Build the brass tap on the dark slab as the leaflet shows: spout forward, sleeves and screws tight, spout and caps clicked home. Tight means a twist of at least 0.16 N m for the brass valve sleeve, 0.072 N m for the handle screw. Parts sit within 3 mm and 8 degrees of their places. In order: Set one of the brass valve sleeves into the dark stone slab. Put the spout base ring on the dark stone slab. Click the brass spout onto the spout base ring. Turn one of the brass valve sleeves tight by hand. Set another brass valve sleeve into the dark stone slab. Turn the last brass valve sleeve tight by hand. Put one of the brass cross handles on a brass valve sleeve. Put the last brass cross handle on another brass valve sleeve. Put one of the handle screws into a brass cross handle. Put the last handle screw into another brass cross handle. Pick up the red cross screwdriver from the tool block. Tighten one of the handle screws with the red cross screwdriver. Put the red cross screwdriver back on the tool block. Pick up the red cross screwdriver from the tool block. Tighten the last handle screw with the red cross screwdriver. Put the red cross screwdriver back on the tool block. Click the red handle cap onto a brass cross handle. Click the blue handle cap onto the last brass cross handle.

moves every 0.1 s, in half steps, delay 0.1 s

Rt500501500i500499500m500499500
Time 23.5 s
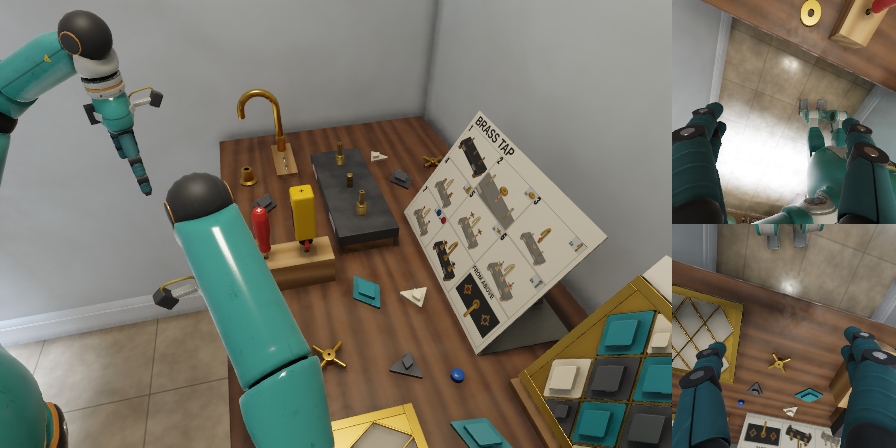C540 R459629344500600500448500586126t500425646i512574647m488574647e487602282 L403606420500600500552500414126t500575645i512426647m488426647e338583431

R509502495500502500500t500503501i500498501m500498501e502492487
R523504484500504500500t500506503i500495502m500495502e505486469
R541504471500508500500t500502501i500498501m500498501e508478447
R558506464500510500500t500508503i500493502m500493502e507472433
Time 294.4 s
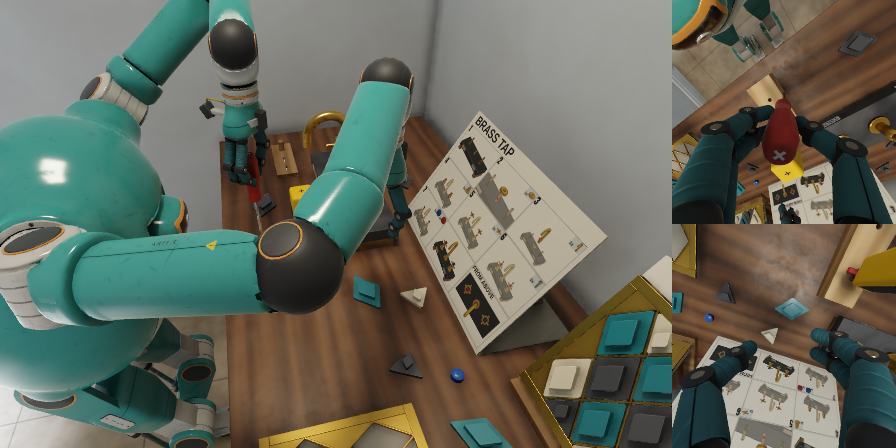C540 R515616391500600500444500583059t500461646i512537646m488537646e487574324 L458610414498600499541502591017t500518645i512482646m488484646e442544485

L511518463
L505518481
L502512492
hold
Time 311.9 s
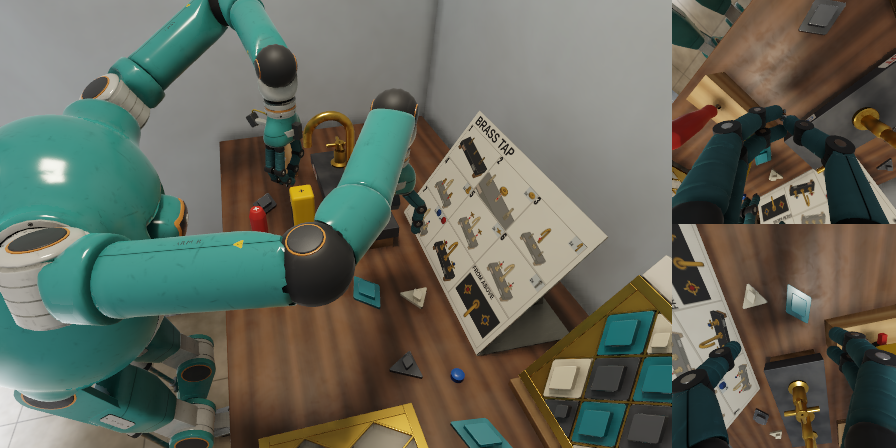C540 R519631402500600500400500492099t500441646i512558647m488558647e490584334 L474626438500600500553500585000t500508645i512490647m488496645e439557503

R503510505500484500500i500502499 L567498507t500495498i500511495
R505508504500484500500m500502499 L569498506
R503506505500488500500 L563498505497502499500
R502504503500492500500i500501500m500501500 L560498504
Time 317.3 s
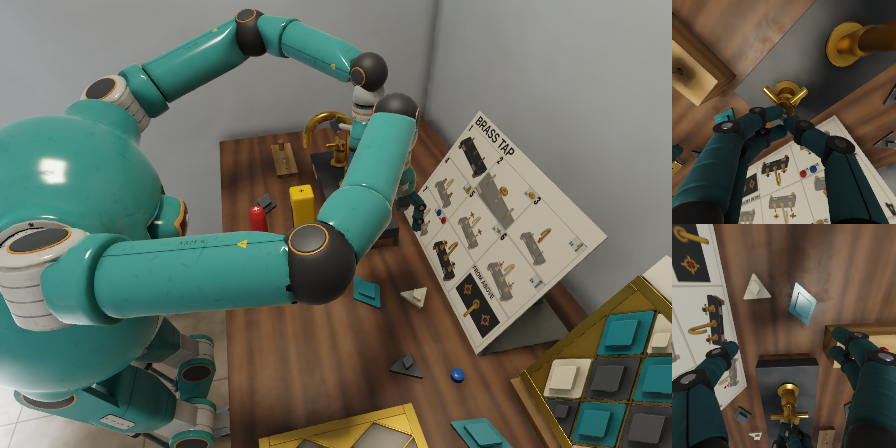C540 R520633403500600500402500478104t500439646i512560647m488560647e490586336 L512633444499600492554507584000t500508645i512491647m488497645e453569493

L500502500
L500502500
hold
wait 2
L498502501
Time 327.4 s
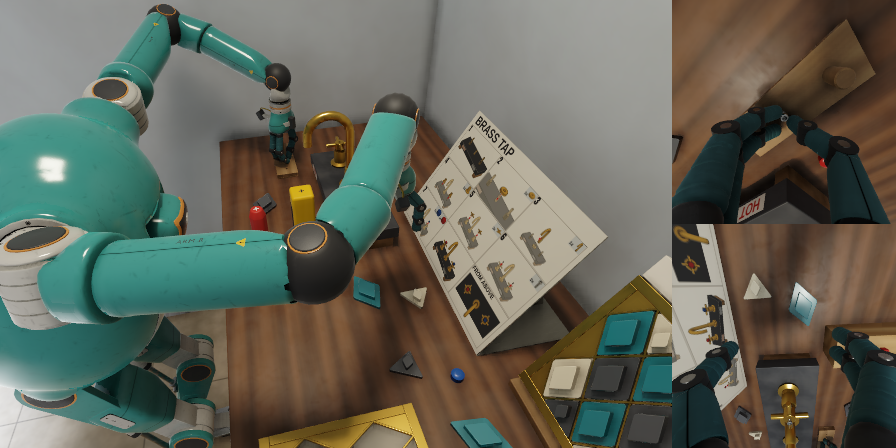C540 R520633403500600500402500478104t500439646i512560647m488560647e490585336 L460663520500600500553500585003t500511646i512490647m488492647e392575533

Lt500497498i500504498m500501499
L501502502t500494497i500506497m500502498
L500498500t500492497i500507498m500503498
L500496500i500507497
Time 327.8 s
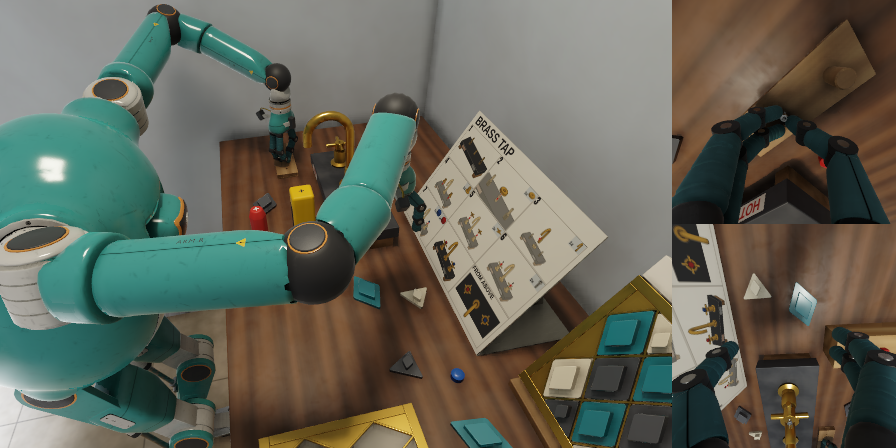C540 R520633403500600500402500478104t500439646i512560647m488560647e490585336 L460663520500600500553500585000t500509645i512490647m488495645e392575533

L500494500i500508497
L500494500i500509496
L500496500
L500498500
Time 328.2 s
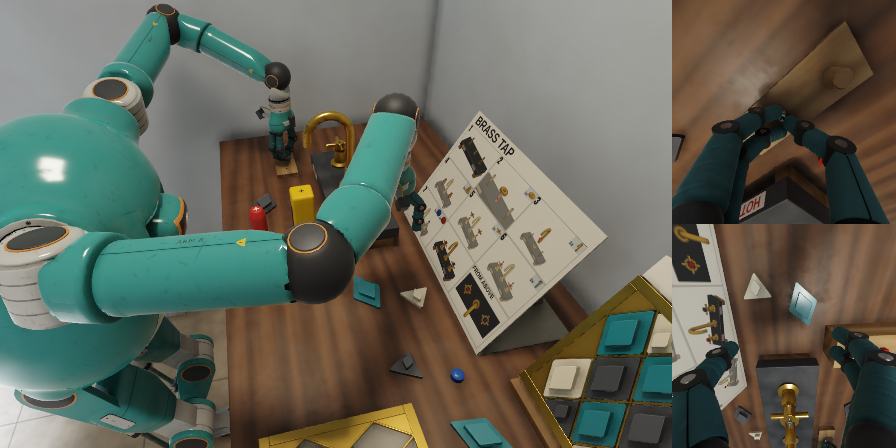C540 R520633403500600500402500478104t500439646i512560647m488560647e490585336 L459662520500600500553500585000t500508645i512490647m488497645e392575533

hold
hold
L500498500
L502494499
L502492499
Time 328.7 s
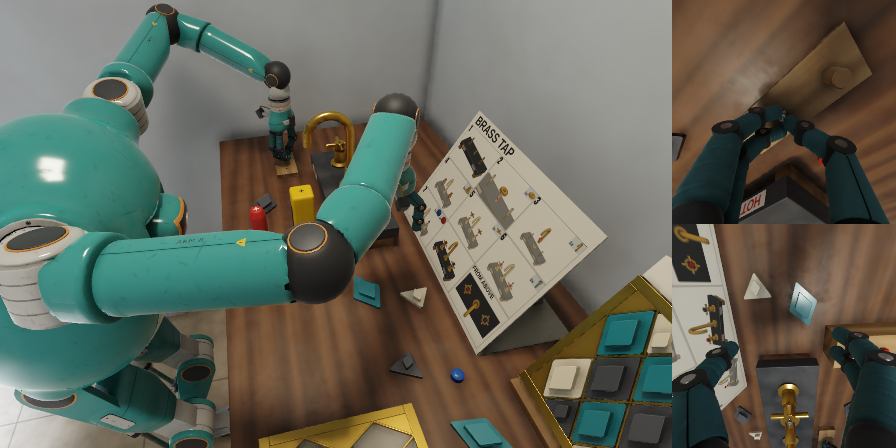C540 R520633403500600500402500478104t500439646i512560647m488560647e490585336 L460662520500600500553500585000t500508645i512490647m488497645e391575533

L500492500
L500490500
L500488500
L500488500
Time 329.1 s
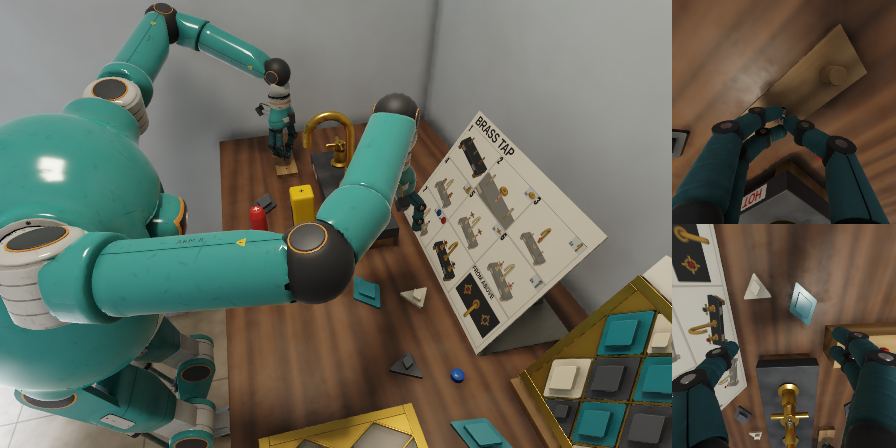C540 R520633403500600500402500478104t500439646i512560647m488560647e490585336 L460659520500600500553500585000t500508645i512490647m488497645e391574533

L500490500
L500492500
hold
L500498500
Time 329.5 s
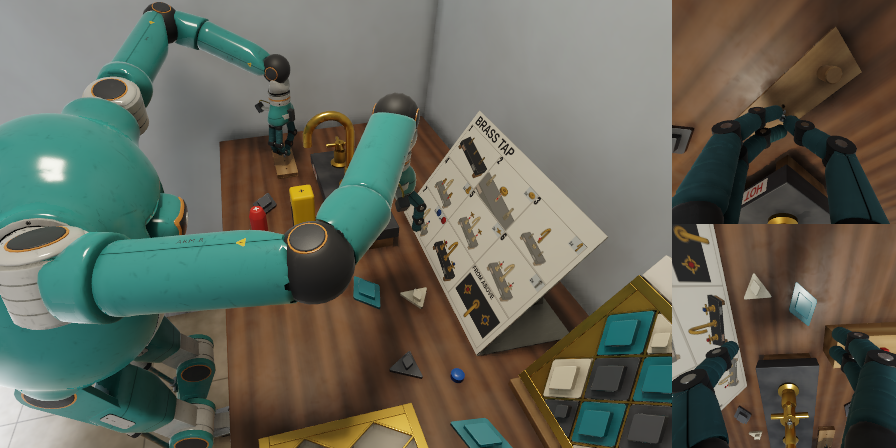C540 R520633403500600500402500478104t500439646i512560647m488560647e490585336 L460658520500600500553500585000t500508645i512490647m488497645e390574533

hold
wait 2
L500490500
L500476500
L503466498
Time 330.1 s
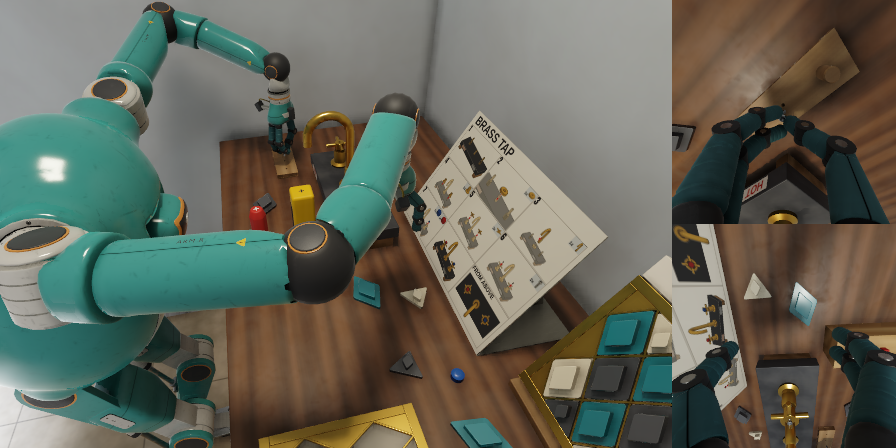C540 R520633403500600500402500478104t500439646i512560647m488560647e490585336 L460655520500600500553500585000t500508645i512490647m488497645e389574533

L507460496
L510458494
L512458493
L517458493
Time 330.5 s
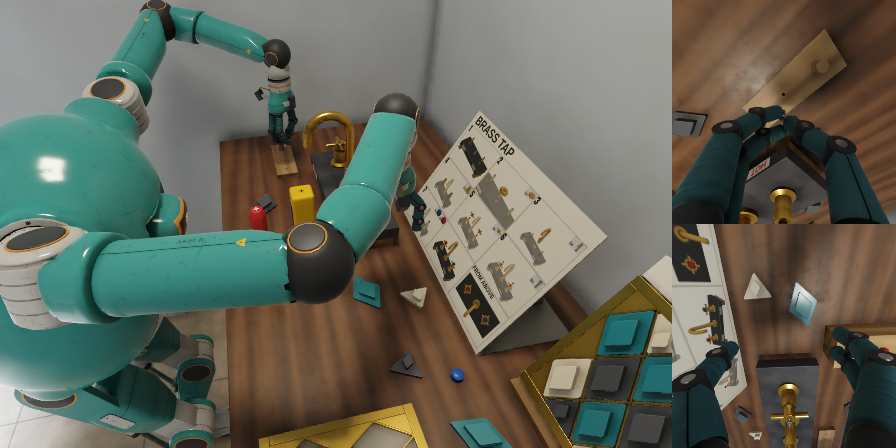C540 R520633403500600500402500478104t500439646i512560647m488560647e490585336 L462646519500600500553500585000t500508645i512490647m488497645e390572533

L520458491
L526458485
L531460482
L533462478t500496498i500510496
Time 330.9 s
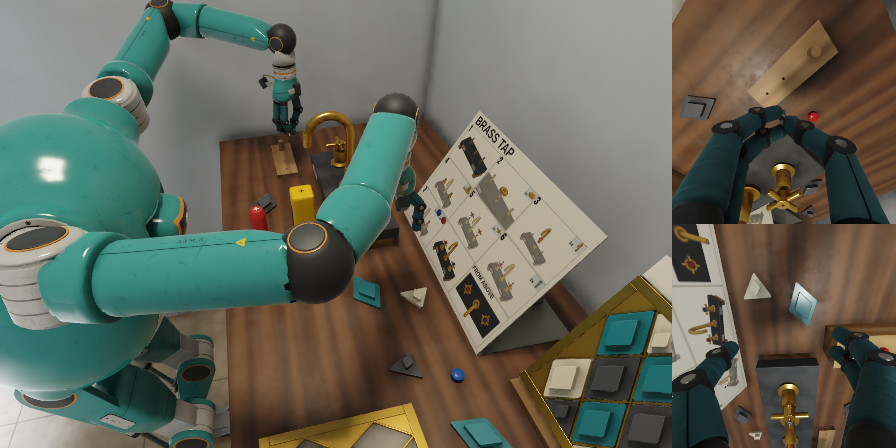C540 R520633403500600500402500478104t500439646i512560647m488560647e490585336 L467637516500600500553500585000t500508645i512490647m488497645e394571532

L535466477
L538472478
L539478479e541488487
L541486478
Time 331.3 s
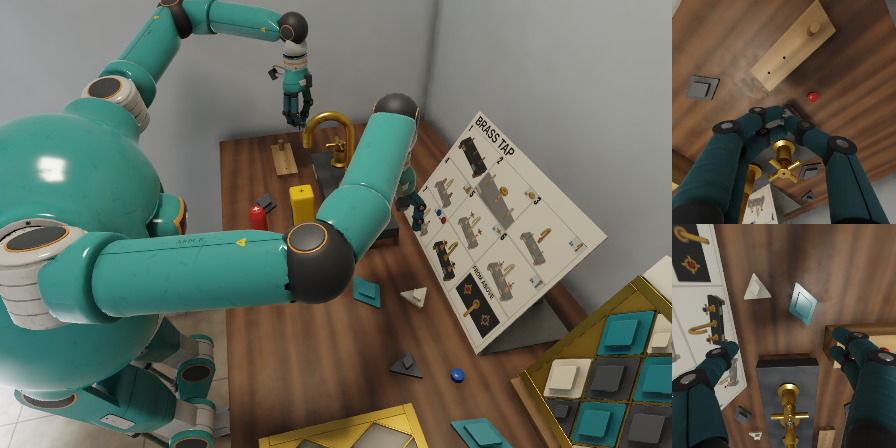C540 R520633403500600500402500478104t500439646i512560647m488560647e490585336 L475631511500600500553500585000t500509645i512491647m488497645e403570530

L542492477498500501500
L544496476497500502500
L544500476497500502500
L544498476497502502500
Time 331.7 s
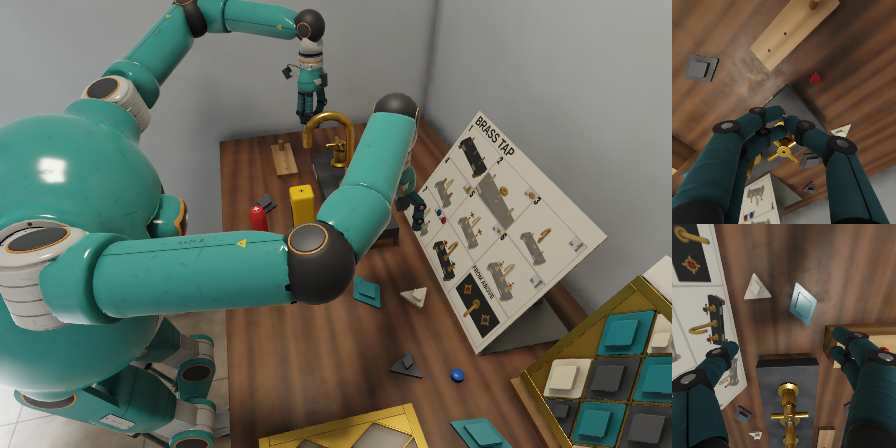C540 R520633403500600500402500478104t500439646i512560647m488560647e490585336 L485629506499600498553503585000t500509645i512491647m488497645e413569527

L544494476497500502500
L543494475497500502500
L542496473
L539500475498500501500
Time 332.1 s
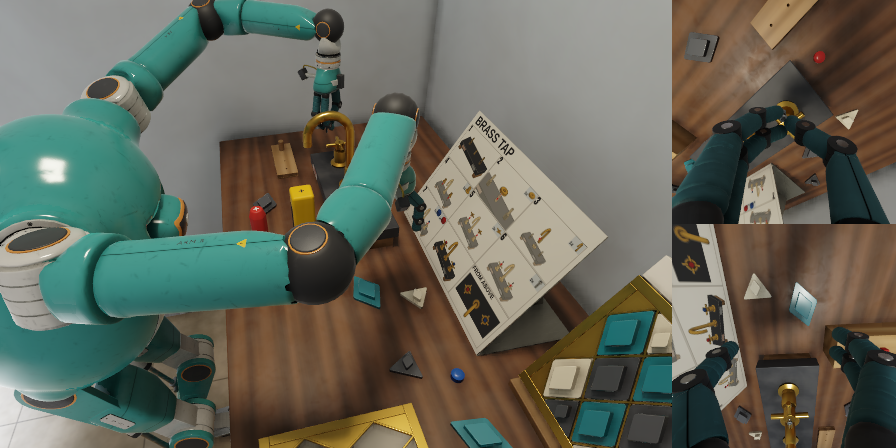C540 R520633403500600500402500478104t500439646i512560647m488560647e490586336 L494628501497600495554506584000t500509645i512491647m488497645e424570522

L535504481
L528510488
L517514493500500500500
L507510496
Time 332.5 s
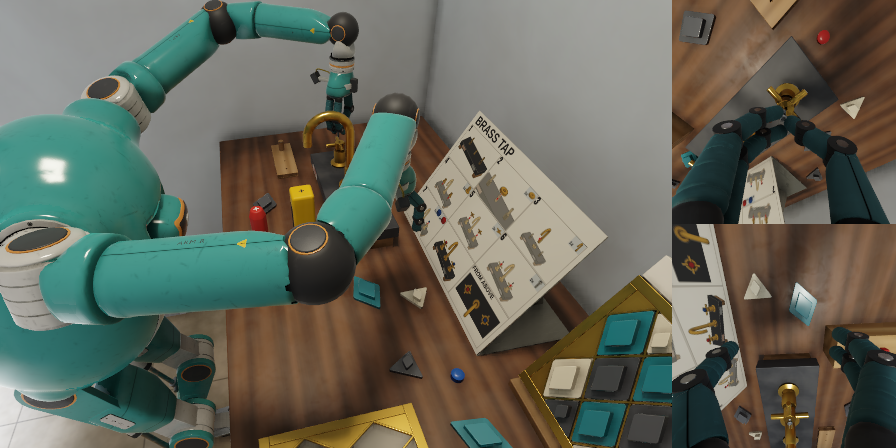C540 R520633403500600500402500478104t500439646i512560647m488560647e490586336 L500630497496600495553507584000t500509645i512491647m488497645e430571519

hold
hold
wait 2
L500500500499500503500
hold
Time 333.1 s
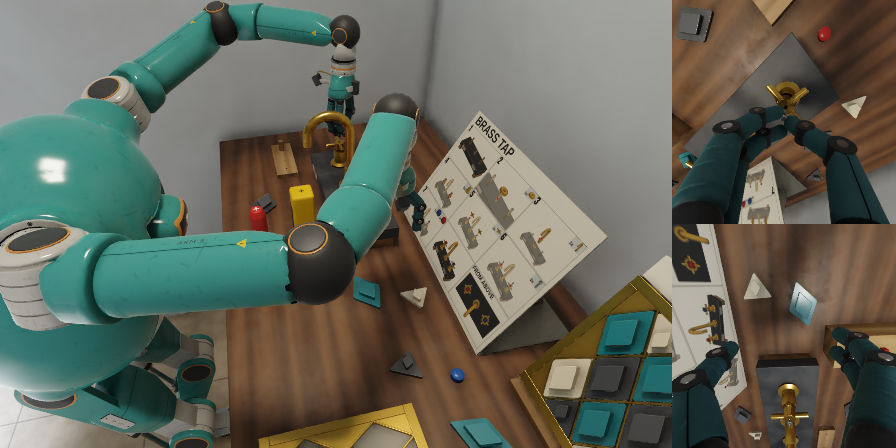C540 R520633403500600500402500478104t500439646i512560647m488560647e490586336 L500630497495600495553507584000t500509645i512491647m488497645e430571518

L501502502
L499502503
L498502501498500501500
L498502501
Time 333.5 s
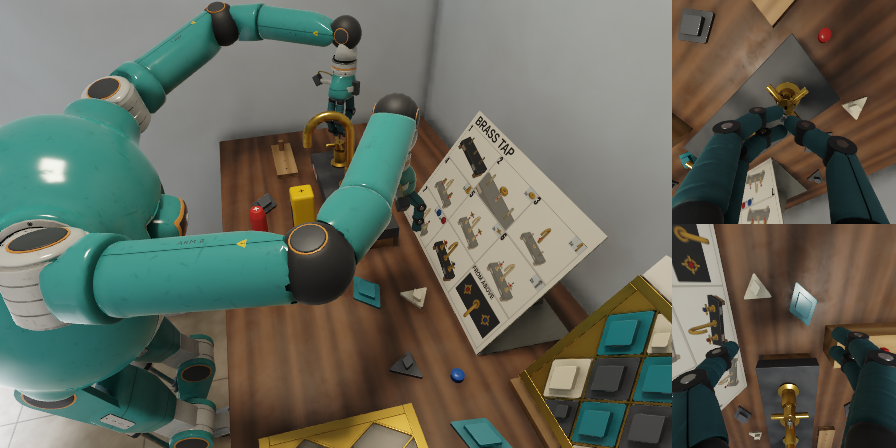C540 R520633403500600500402500478104t500439646i512560647m488560647e490586335 L500631497495600494553508584000t500509645i512491647m488497645e431571518

L500502500499500503500
L500502500
hold
L499502503498500501500
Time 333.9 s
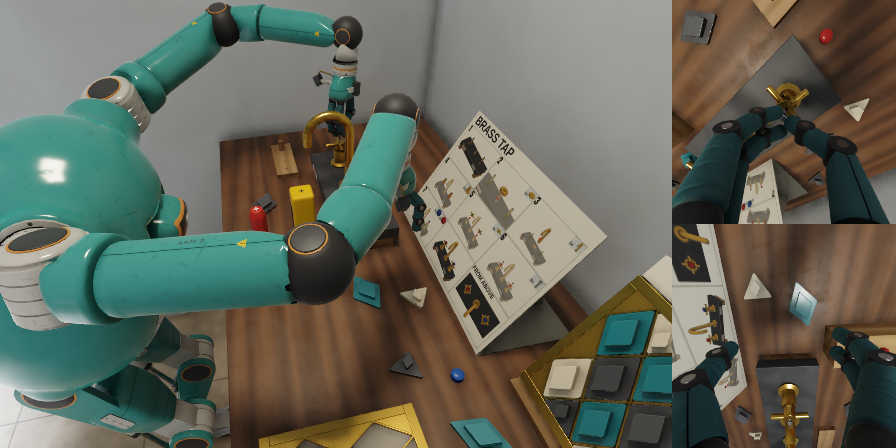C540 R520633403500600500402500478104t500439646i512560647m488560647e490586335 L500631497493600494553509584000t500509645i512491647m488497645e431572518

hold
hold
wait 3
L500502500
L500504500
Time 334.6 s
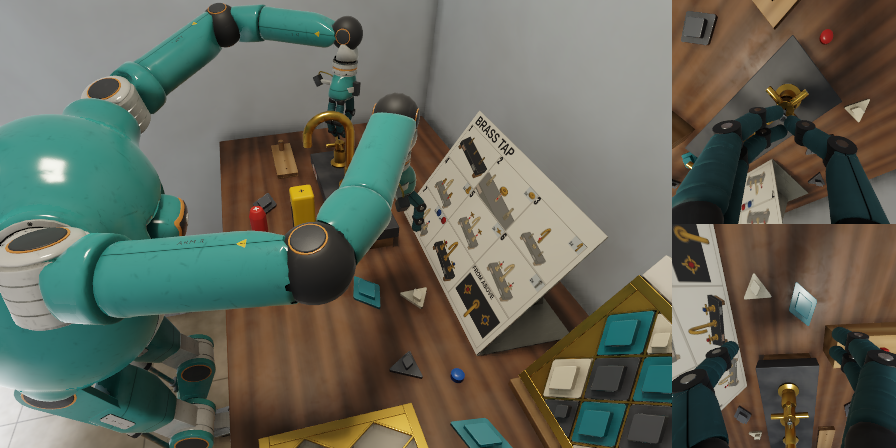C540 R520633403500600500402500478104t500439646i512560647m488560647e490586336 L500631498493600493553510584000t500509645i512491647m488497645e431572518

L500504500
L500502500
L500502500
L500502500
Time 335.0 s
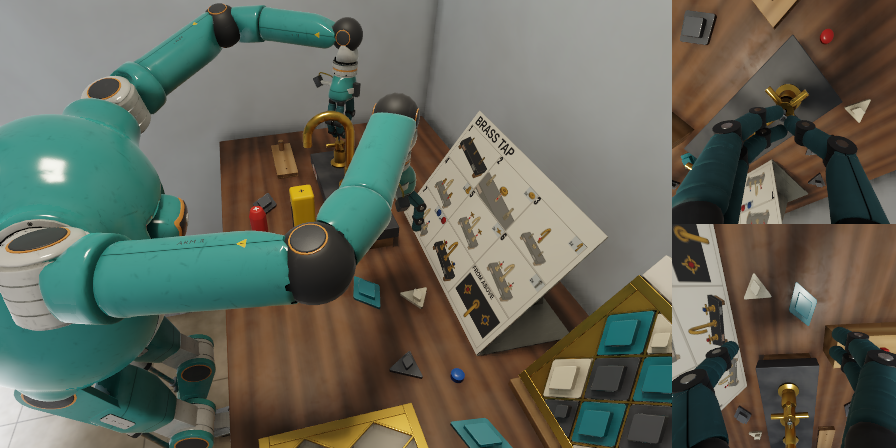C540 R520633403500600500402500478104t500439646i512560647m488560647e490586336 L500632498493600493553510584000t500509645i512491647m488497645e431572518

L500502500
hold
hold
L502500499
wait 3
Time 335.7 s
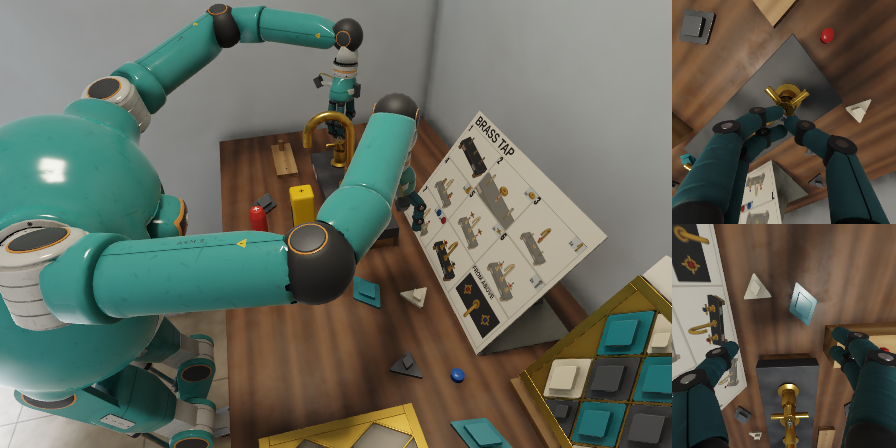C540 R520633403500600500402500478104t500439646i512560647m488560647e490586336 L500633498493600493553510584000t500509645i512491647m488497645e431572518

hold
L500502500
hold
L500502500
L500502500
L500504500
hold
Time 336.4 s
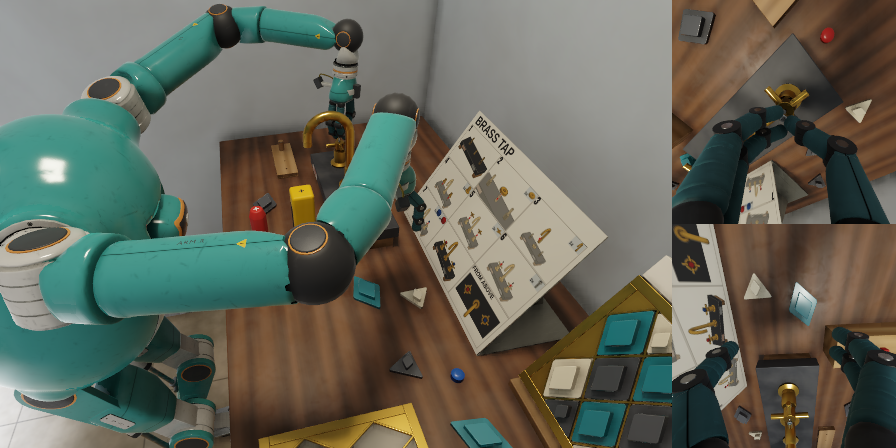C540 R520633403500600500402500478104t500439646i512560647m488560647e490586336 L500633498493600493553510584000t500509645i512491647m488497645e431573518

hold
hold
L500502500
hold
L500502500
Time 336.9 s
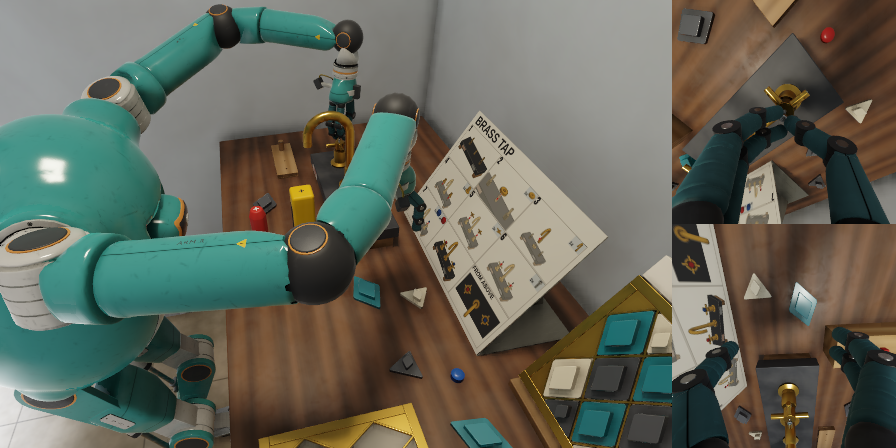C540 R520633403500600500402500478104t500439646i512560647m488560647e490586336 L500634498493600493553510584000t500509645i512491647m488497645e431573518

hold
Lt500496499i500508496
Lt500498500i500506498m500498501
Li500505498m500497501
